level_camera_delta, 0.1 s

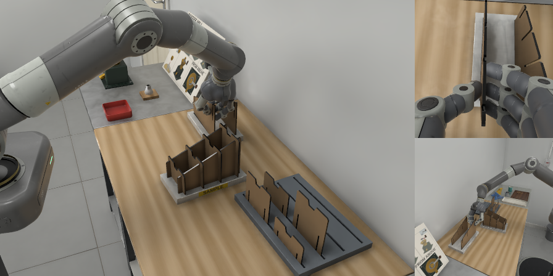R 10 692 1238, -16 87 47, 93 -2 36, 0, tips 0 -12 175, 30 9 176, 0 9 176, -30 9 176. Camera 825, 0 55 84, 100 1 0

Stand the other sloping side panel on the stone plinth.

R500505499499500500500t500517492i500487494m500486493r500487494
